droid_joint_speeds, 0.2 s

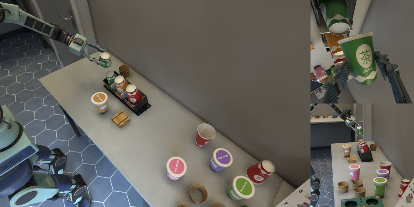R joints -45 47 -12 90 -63 66 -29, 619 123 254, 52 -73 -44, 85 42 31, 57. Torso joints 407. Base. Camera 175 -659 915, 49 40 -78, 69 -72 6

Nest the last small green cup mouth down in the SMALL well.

[-0.24, 0.30, -0.21, 0.11, -0.29, 0.32, 0.30, 0.59, 0.000, 0.000, 0.000, 0.00]
